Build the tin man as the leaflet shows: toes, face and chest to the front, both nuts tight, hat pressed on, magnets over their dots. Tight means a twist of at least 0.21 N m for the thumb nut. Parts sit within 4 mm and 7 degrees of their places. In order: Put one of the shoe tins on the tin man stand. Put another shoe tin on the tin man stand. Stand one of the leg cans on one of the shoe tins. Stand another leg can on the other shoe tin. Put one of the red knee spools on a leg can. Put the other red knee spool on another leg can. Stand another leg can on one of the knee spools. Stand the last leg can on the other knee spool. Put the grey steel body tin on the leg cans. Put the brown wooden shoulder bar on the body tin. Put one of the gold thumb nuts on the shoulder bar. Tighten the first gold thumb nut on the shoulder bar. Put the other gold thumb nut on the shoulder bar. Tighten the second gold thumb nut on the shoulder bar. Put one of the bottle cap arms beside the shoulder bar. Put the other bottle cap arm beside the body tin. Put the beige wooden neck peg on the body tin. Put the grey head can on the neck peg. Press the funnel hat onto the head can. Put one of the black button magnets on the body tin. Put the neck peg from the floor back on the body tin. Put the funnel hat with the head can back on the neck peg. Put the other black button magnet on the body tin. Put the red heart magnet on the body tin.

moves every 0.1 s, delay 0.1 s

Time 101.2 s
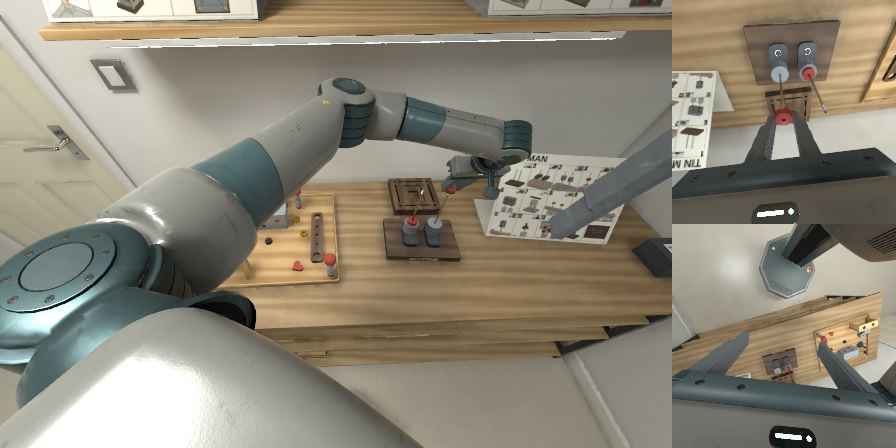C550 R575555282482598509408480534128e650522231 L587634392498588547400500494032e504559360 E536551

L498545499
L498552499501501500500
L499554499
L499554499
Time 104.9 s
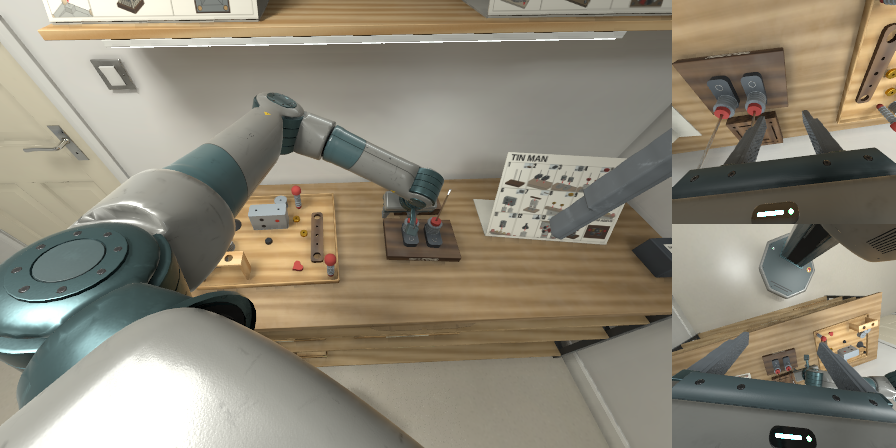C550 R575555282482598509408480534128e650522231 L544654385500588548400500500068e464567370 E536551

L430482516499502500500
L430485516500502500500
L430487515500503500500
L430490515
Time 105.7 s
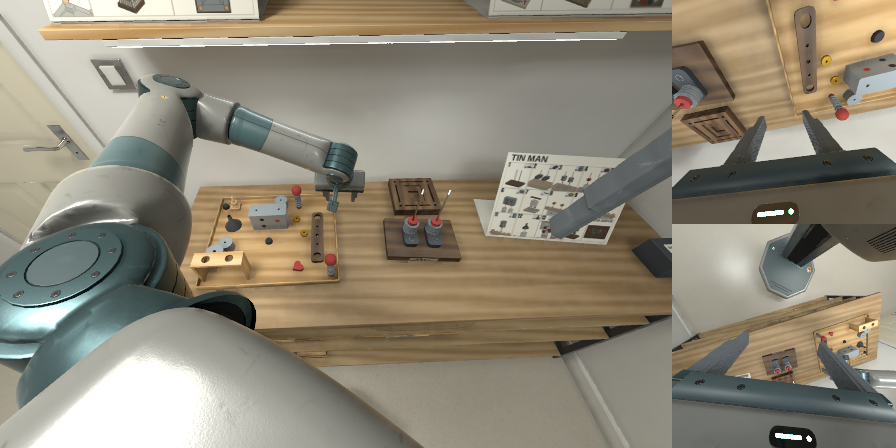C550 R575555282482598509408480534128e650522231 L500647396503588547400500506068e417558365 E536551

L430501515500502500500
L430503515500502500500
L429505515500503500500
L429507516
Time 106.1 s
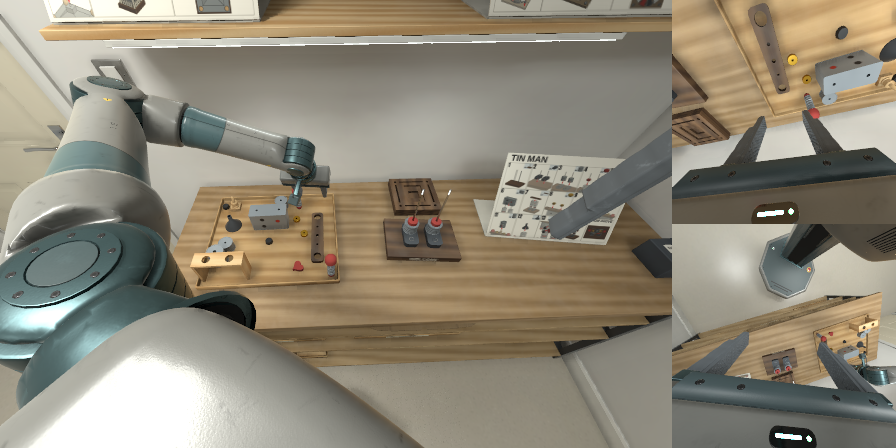C550 R575555282482598509408480534128e650522231 L477648401504588547400500508068e397556354 E536551

L430509517500502500500
L434514518501502500500
L439520520
L449532524
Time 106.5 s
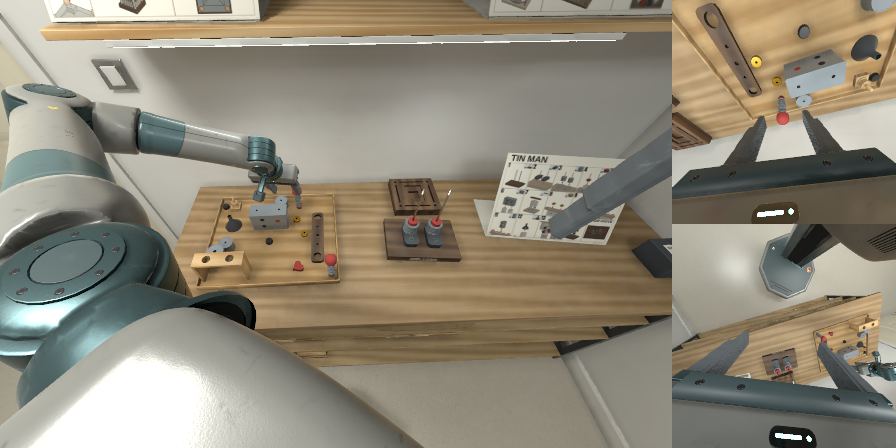C550 R576555282482598509408480534128e651522231 L456653407506588547401501511068e383554344 E536551

L461542529
L477550531e520512517
L489552530
L498545526
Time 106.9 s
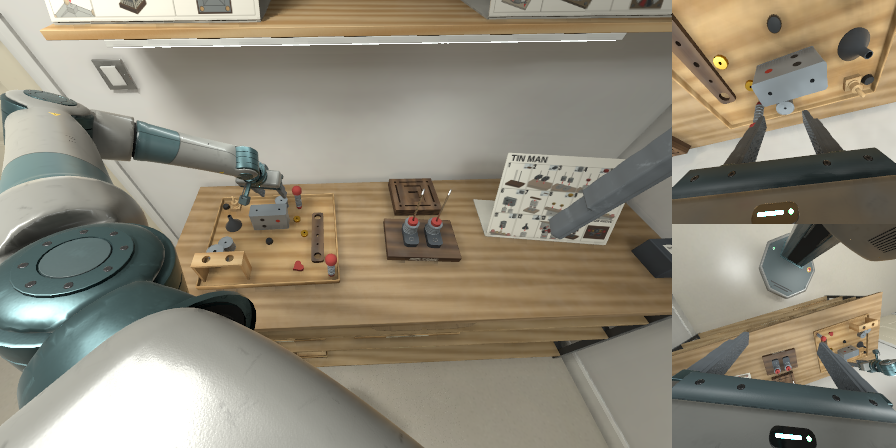C550 R576555282482598509408480534128e651522231 L446668417506588547401500511068e386557346 E536551

L501536519
L502524512500500500500
L502516506
L501508503
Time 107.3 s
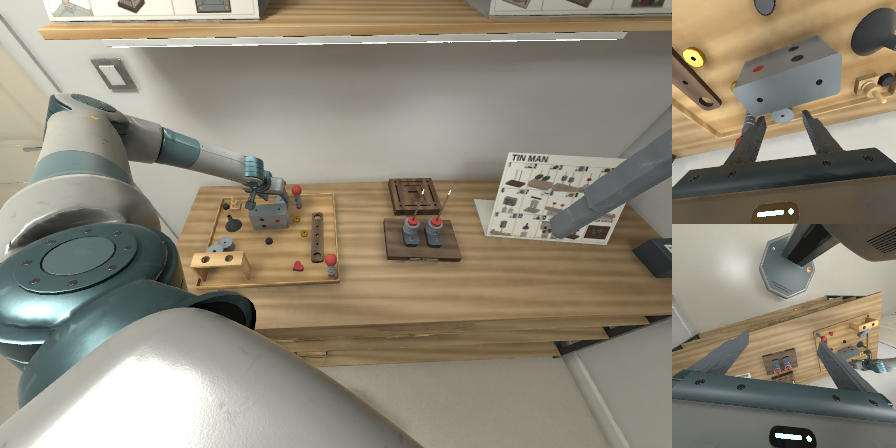C551 R576555282482598509408480534128e651522231 L446678423506588547401500511068e393561350 E536551

hold
hold
hold
hold
hold
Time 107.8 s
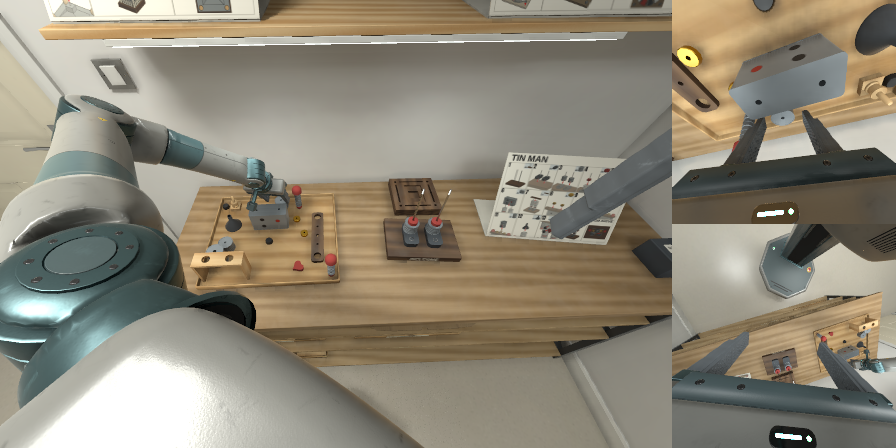C550 R576555282482598509408480534128e651522231 L446679423506588547401500511068e394562351 E536551

L501498499
L502497498
hold
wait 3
L502507504
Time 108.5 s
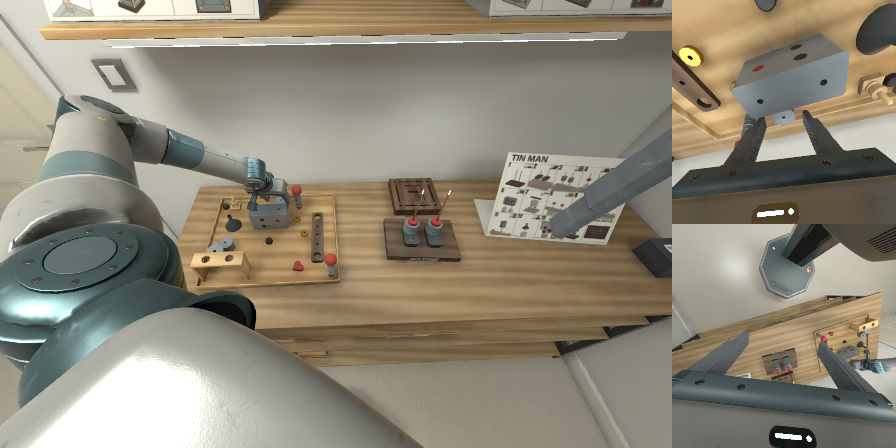C550 R576555282482598509408480534128e651522231 L446679423506588547401500511068e394562351 E536551

L504516508
L505524512
L505525512
L503521510
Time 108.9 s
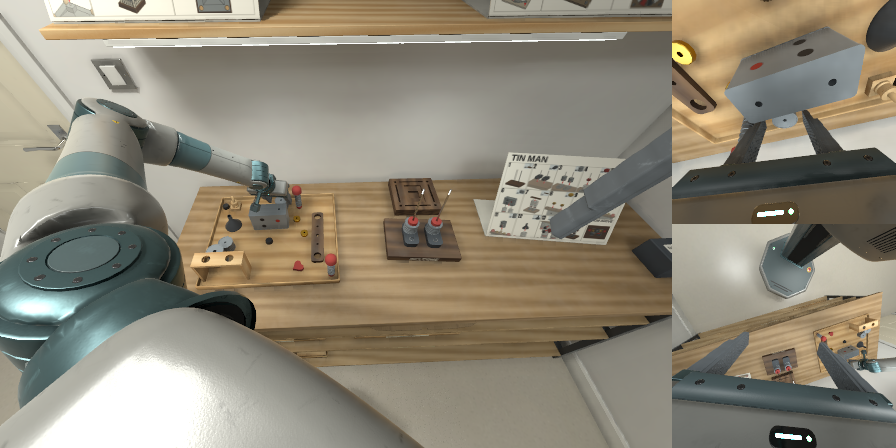C550 R576555282482598509408480534128e651522231 L448685426506588547401500511068e399565354 E536551

L502514507
L501507503
L500502501
hold
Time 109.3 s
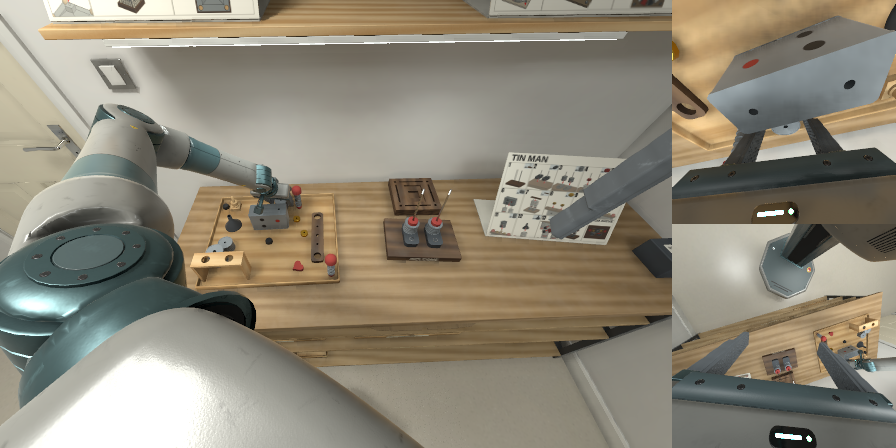C551 R575555282482598509408480534128e651522231 L448689428506588547401500511068e402568355 E536551

hold
hold
L500499499500500500473
hold
hold
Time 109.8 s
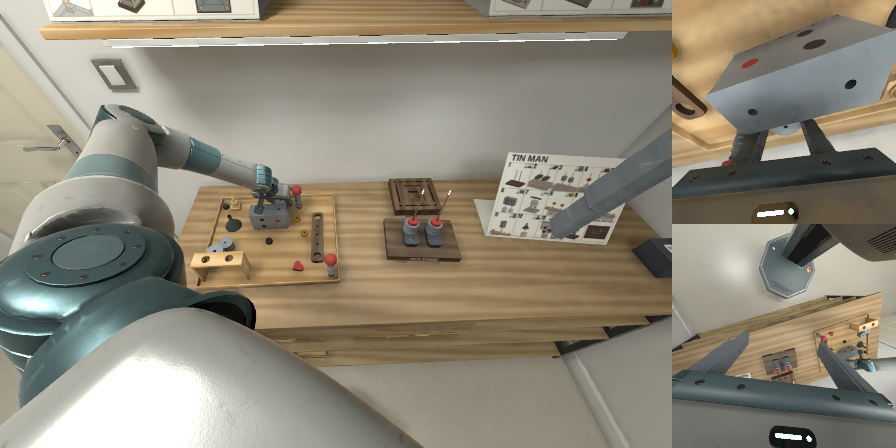C550 R576555282482598509408480534128e651522231 L448689429506588547401500511047e402568355 E536551

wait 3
L500488503501500500490
L500476508
L501459515
L503446520e494474501
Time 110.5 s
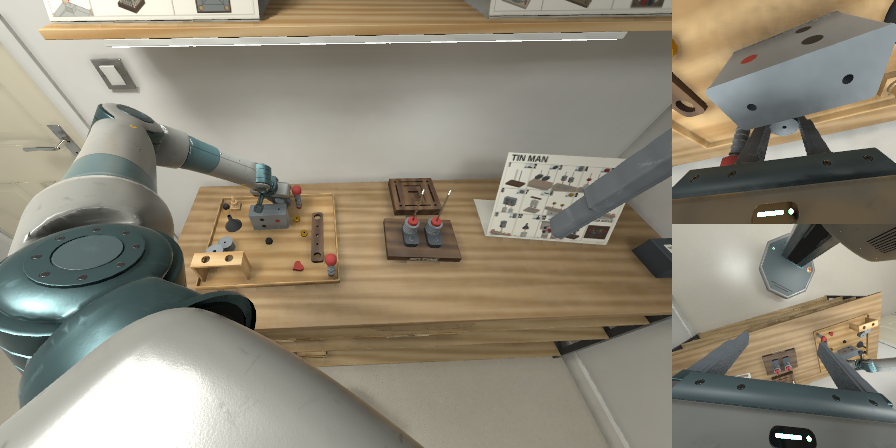C551 R575555282482598509408480534128e651522231 L448686430506588547401500511047e401565355 E536551

L506436521
L511432519
L520433511499500501500
L530437502
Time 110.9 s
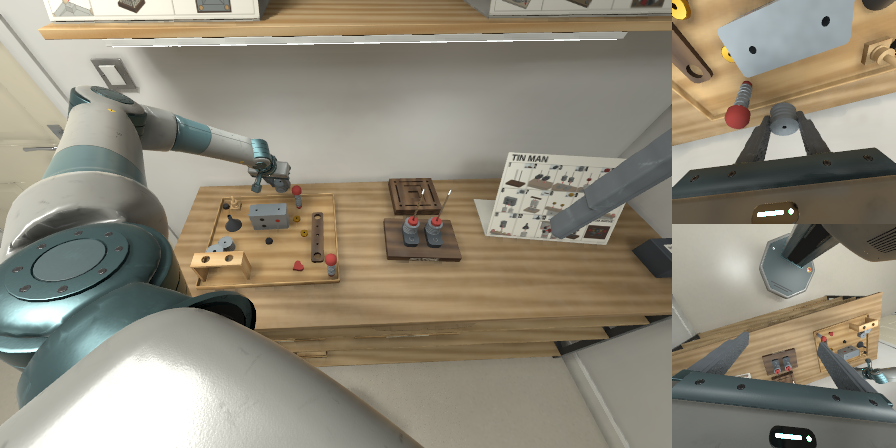C551 R576555282482598509408480534128e651522231 L450666437506588547401500511047e398557354 E536551

L541446489499501502500
L548456478498501503500
L554468469497503504500e522489514
L557476464497504506500e530490518
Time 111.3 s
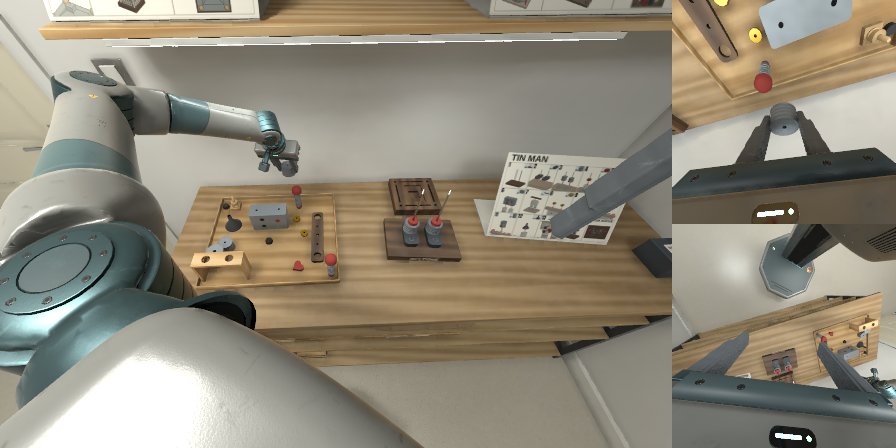C550 R576555282482598509408480534128e651522231 L463650434504589546401498512047e400552356 E536551

L560480462496505507500e536491520
L560482462495506507500e542491522
L561482463495505507500
L562483464496504506500
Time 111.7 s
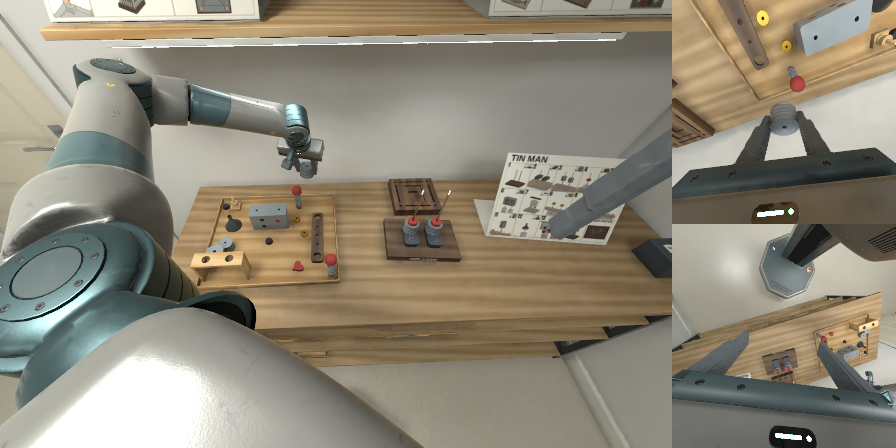C550 R575555282482598509408480534128e650522231 L482644423500591542402492518047e411549362 E536551

L564483466
L566484468500499501500
L567485469501497498500
L568485470503495496500e556498514
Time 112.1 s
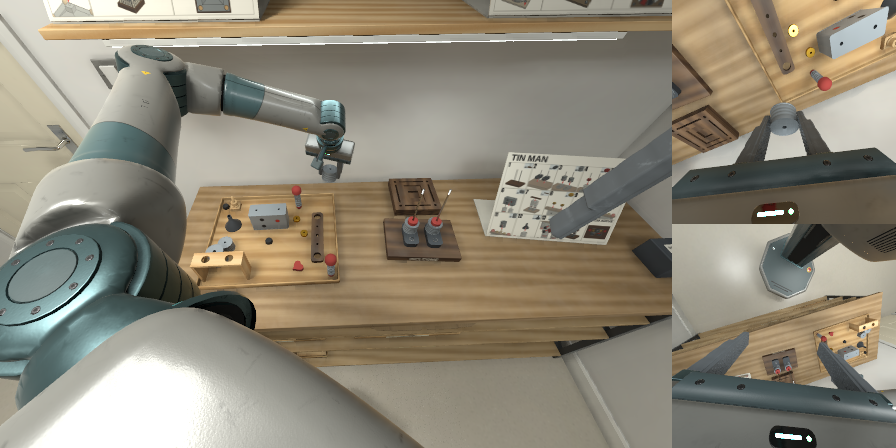C551 R575555282482598509408480534128e650522231 L502639413497592540403489520047e427547368 E536551

L568485472504493494500e557498512
L569484474504492493500e560498510
L569484475504493493500e561500507
L569485477504493494500e563501505
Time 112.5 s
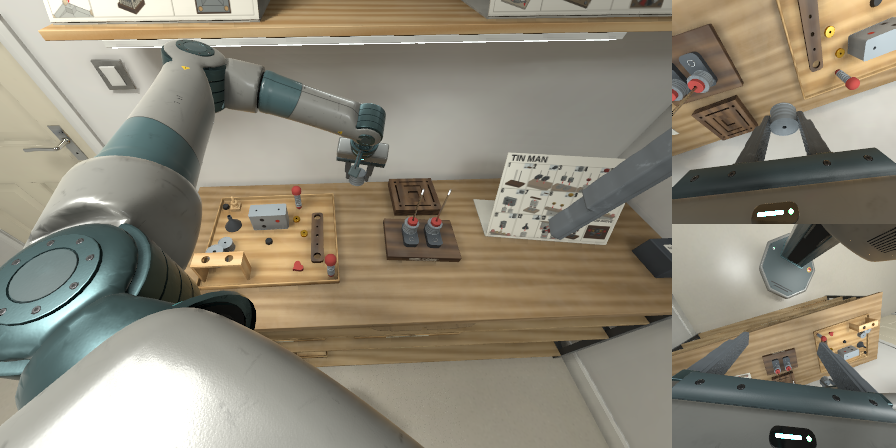C551 R575555282482598509408480534128e650522231 L524634404500590543401494512047e445547372 E536551

L569486478504494495500e567499501
L569487479503495496500e569499498
L568488479502497497500
L565490480501498498500
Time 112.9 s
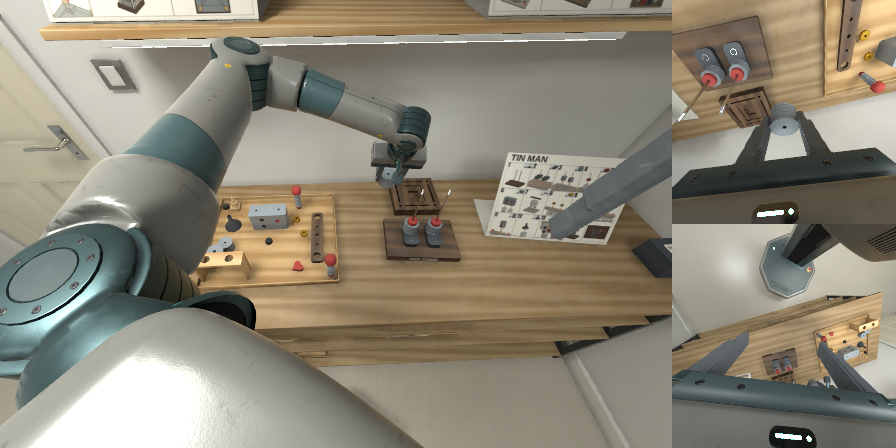C551 R575555282482598509408480534128e650522231 L546630398501588547400498505047e466546372 E536551

L555493483501499498500
L543496487
L529498492
L519499495
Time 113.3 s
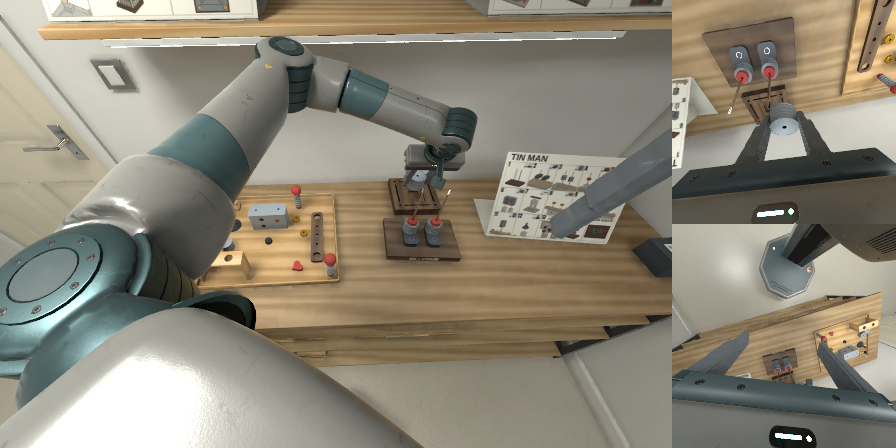C550 R575555282482598509408480534128e649521231 L563628393501588547400500503047e481546369 E536551

L510499497
hold
hold
L500499499
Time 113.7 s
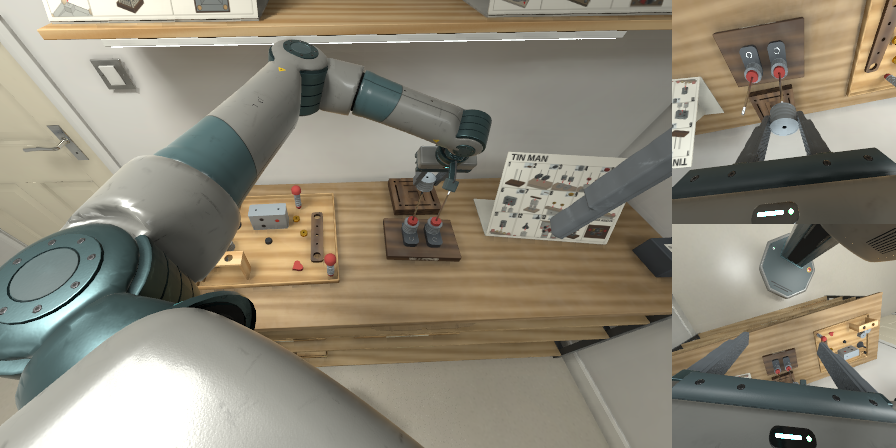C550 R575555282482598509408480534128e650521231 L567628392502588547400500504047e483547369 E536551

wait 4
L498499500
hold
hold
hold
